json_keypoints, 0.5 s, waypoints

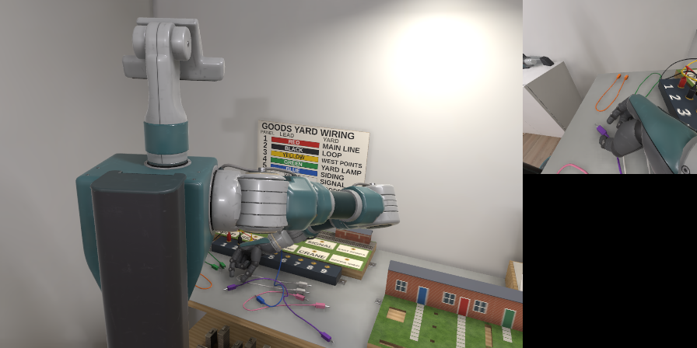R 413 -92 36, -61 37 -71, 51 86 0, 13, tips 15 27 125, 15 67 125, 7 44 74, -10 40 66, -21 39 59. Camera -616 -199 675, 95 4 -30, 5 -100 2
{"arm": {"points": [485.9, -136.0, 121.1, 404.6, -106.4, 36.3, 421.6, -77.9, 36.5], "thumb": [15.2, 27.1, 124.8], "index": [15.1, 67.0, 125.0], "middle": [6.5, 43.5, 73.7], "ring": [-9.8, 40.0, 65.8], "little": [-21.4, 39.3, 59.4]}}

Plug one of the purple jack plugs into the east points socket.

{"arm": {"points": [447.6, -150.0, 104.7, 386.0, -88.8, 20.2, 413.4, -70.2, 20.2], "thumb": [15.2, 27.2, 124.8], "index": [15.0, 66.4, 124.5], "middle": [6.4, 43.7, 74.0], "ring": [-9.8, 39.9, 66.2], "little": [-21.3, 39.5, 59.3]}}
